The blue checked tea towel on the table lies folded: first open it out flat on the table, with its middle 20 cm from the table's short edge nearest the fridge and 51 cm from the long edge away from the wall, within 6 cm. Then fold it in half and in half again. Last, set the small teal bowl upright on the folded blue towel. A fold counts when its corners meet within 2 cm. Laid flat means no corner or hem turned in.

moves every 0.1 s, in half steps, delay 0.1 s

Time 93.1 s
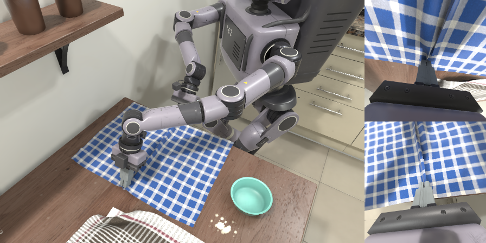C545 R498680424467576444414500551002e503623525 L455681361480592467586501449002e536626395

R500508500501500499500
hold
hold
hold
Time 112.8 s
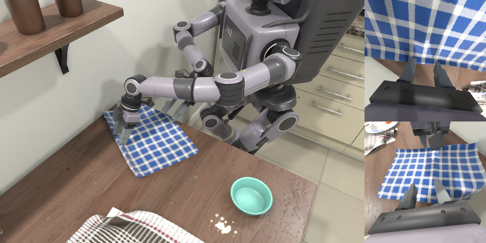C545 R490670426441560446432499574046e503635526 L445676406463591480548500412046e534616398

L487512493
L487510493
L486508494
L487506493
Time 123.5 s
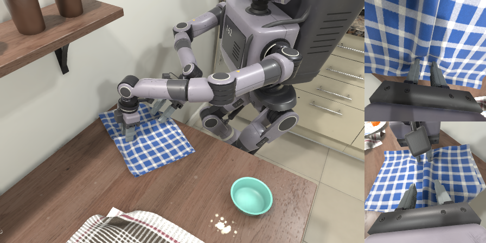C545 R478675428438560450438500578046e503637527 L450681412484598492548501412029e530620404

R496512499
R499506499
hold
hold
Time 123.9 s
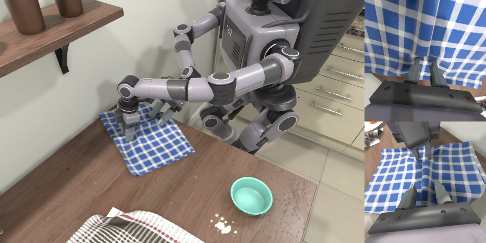C545 R477677427438560450438500578046e504638527 L450681412484598492548501412029e530620404

hold
R500502500
R500506500
R500510500
R500510500
R500510500
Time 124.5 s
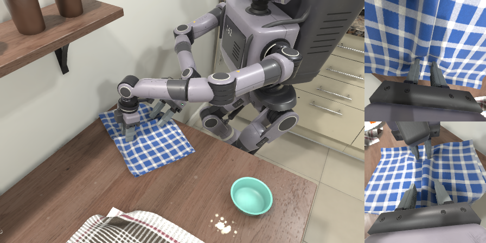C545 R477679427438560450438500578046e504639527 L450681412484598492548501412029e530620404

R500512500
R500514500
R500500500 L500500500
hold
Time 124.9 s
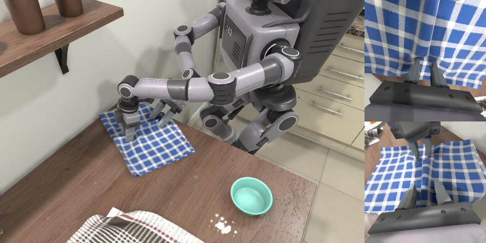C545 R477679427437559450438500578046e504640527 L450681412484598492548500412029e530620404

hold
hold
L499502499
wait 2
R499502501
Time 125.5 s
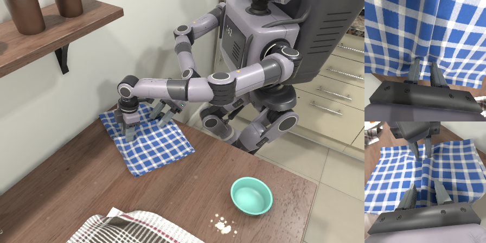C545 R477679427438560450438500578046e504639527 L450681412484598492548500412029e530620404

R500504500
R500504500
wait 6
R500506500499500499500
hold
R500504500
hold
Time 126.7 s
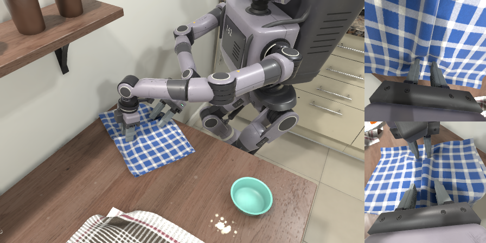C545 R477679427438560449438501578046e504640527 L450681412484598492548500412029e530620404

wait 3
R500506500499500499500
hold
R500504500500500497500
hold
hold
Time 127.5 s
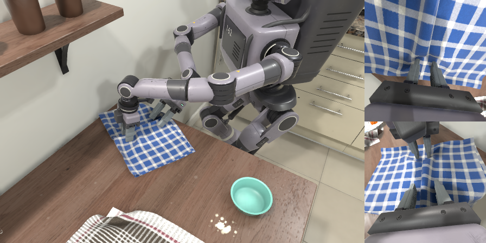C545 R477679427438560449438502578046e504640527 L450681412484598492548500412029e530620404

R500506500
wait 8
R499506501501500499527
R497506506
R497506508
R497506508500502500500
R500506508
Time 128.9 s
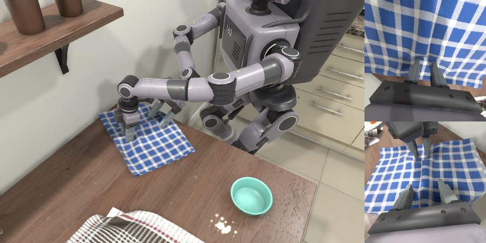C545 R477679428438560449438502578073e503640528 L450681412484598492548500412029e530620404

R504506507
R507506507501500499500
R510506507
R510506507
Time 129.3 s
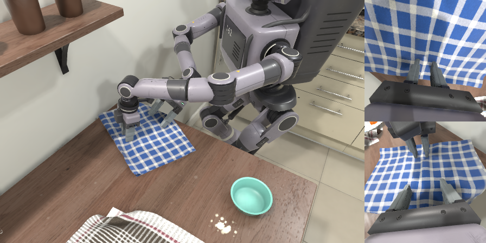C545 R478679429438559449438502578073e503640529 L450681412484598492548500412029e530620404

hold
R504506501
hold
hold
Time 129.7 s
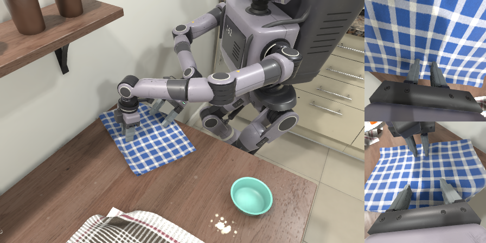C545 R479679430438559449438502578073e502640530 L450681412484598492548500412029e530620404

hold
R503502500 L500496500
R503498500 L499490499
R506486500 L494480497499500501500
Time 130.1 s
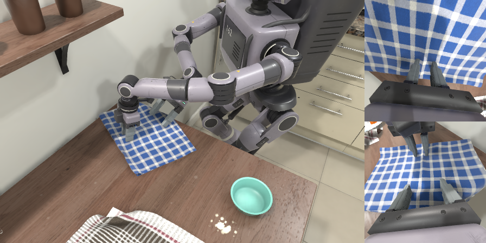C545 R479679430438560449438502578073e502640530 L450681412484598492548500412029e530620404

R509474497 L487474493499500504500
R526474492499496501500 L469476480496500510500
R543484486497494503500 L452484468493500515500
R538492488 L458492471493500513500
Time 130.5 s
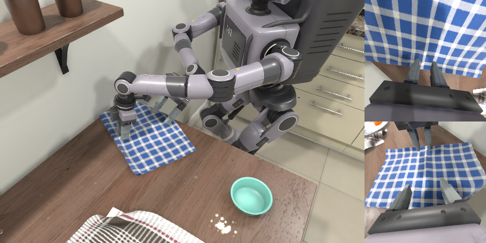C545 R483675429439559448436502577073e502638529 L445676408479597489548501412029e529618405

R523496492499498501500 L473496481494500508500
R510498496
hold
hold
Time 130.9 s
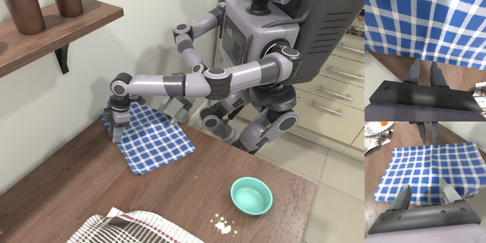C545 R487674427439558446435502576073e503638528 L440675405474596486548501412029e527619409

hold
R500502500500500500473 L500500500500500500517
hold
hold
hold
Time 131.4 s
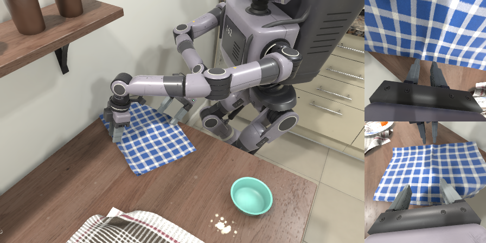C545 R487674427439558447435502576073e503639528 L441675405474596486548501412029e527619408

hold
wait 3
L500502500
R500504500 L501506501
R499510501500498500500 L503514503501498501500
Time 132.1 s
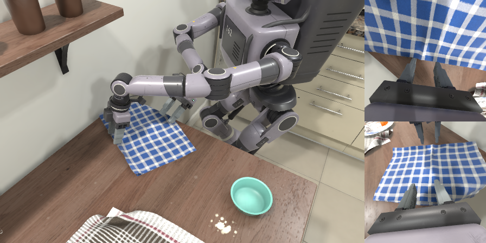C545 R487674427439558446435502576046e503639528 L441675405474596486548501412046e527619408

R499518501499498501500 L506520503
R500522500 L506524503
R500520500 L504522501
R500514500 L501516501
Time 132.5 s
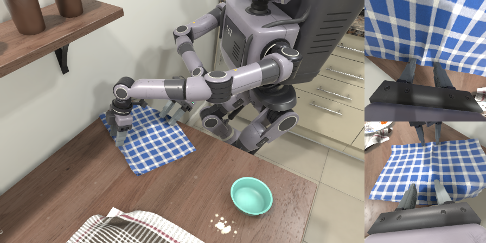C545 R487678427439557446435502576046e504640528 L442680406474596487549502413046e528620407

R499510501 L500508500
L500504500
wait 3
R500506500 L500506500
R500508500 L500508500
hold
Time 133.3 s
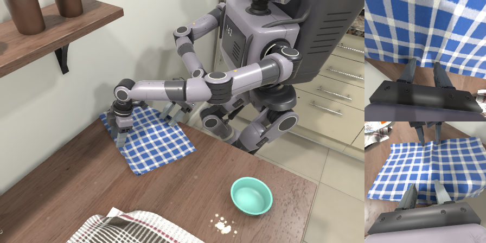C545 R487679428439557445435502576046e504642528 L442681406473595487549502413046e528621407

R500510500 L500510500
L500512500
hold
R500512500
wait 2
R500512500503500497494 L500512500501500499494
hold
L500514500
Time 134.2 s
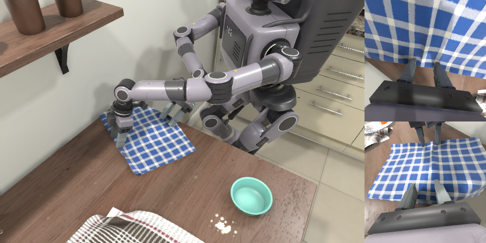C545 R487679428438556445435502576046e504642528 L442681406473595487549502413046e528621407

hold
R500510500
R499510501501500499494 L500512500501500499494
R499512501
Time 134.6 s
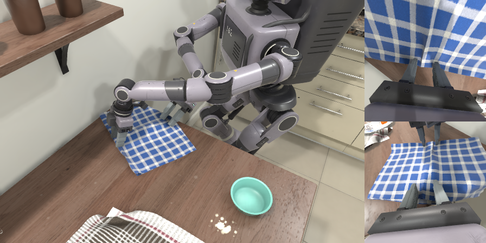C545 R487679427438556445435502576035e504642528 L442681406473595487549502413035e528621407

R499512501503500497494 L500514500499500499494
hold
R497512500503500497494 L500512500501502499494
hold
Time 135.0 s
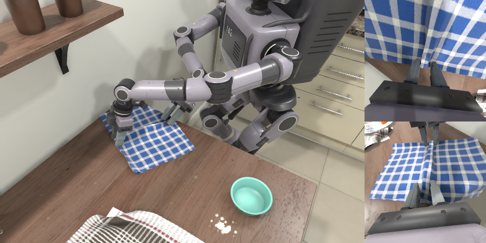C545 R487679427439556445434502575024e504642528 L442681406473595487549501413023e527621407

R499512501503500500494 L500514497500500500494
hold
R499512501503502497494 L501514499500500497494
hold
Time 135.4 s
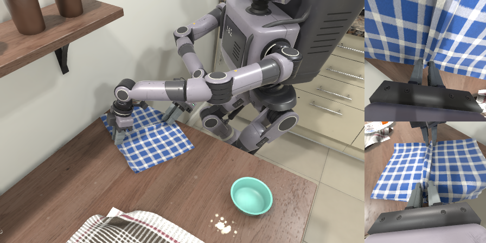C545 R488679427438556445434502575013e504642528 L442681406473595487549502413013e528621407

R499512501503500497496 L500512500500500500496
L500512500500500500500
R497512503503500497497 L500514497500500497497
hold
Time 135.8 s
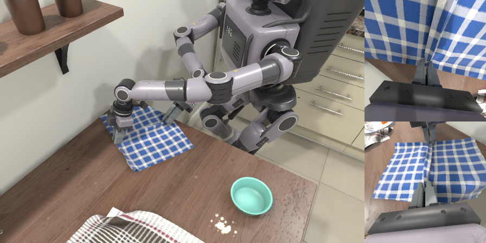C545 R487679427438556445434502575005e504642528 L442681406473595487549502413004e528621406

L500514500500500500497
hold
R499512501501500499497
L499512499500500497504
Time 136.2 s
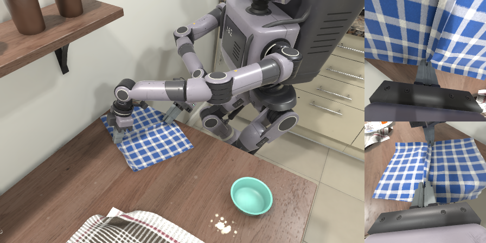C545 R487679428438556445434502575004e504642528 L442681406473595487549502413003e528621407

hold
L500514500
hold
R499514501503502497504
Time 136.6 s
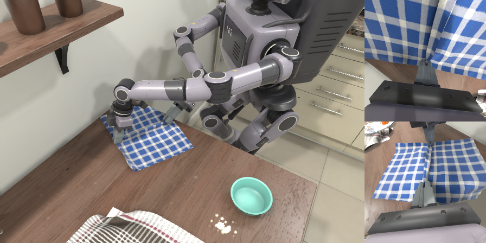C545 R487679427438556445434502575004e504642528 L442681406474596487549501413003e527622407

hold
hold
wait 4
Re499490499
R499512501e496470493
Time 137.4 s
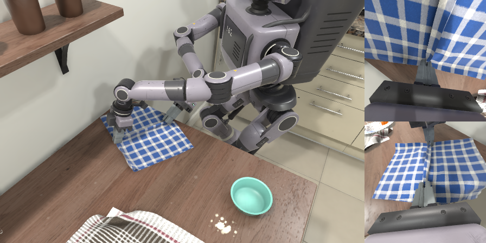C545 R487679428438556445435502576004e504642528 L442681406473596487549501413003e527621407

Re494456491
Re497452489
R499510501e500456489 L499512499
R499504501e500472494 L499504499
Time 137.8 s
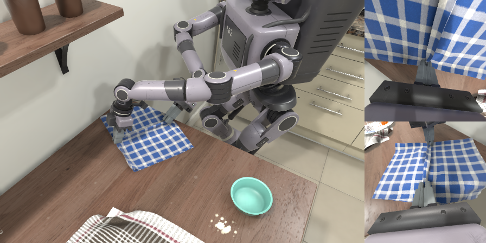C545 R487679427438556445435502576004e503634527 L442681406474596487549501413003e527621407

R499490501e499476499 L500492500
R499464501506500497500e499462496 L499464499
R500440500e497452497 L499436499
R503428497504500499500e500452500 L501424499499502499500e501476501
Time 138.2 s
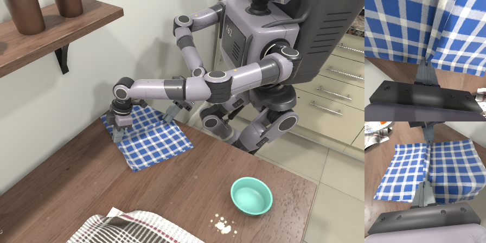C545 R487676428439558446435501576003e503626526 L441678406474596487549501413003e527620407

R501426499503500497500 L504426496499500499500e503460503
R506426494500494492500 L513428485499494499500e506454497
R510424490496490487500 L520422475499488499500
R513424487493486484500 L526424469497486497500
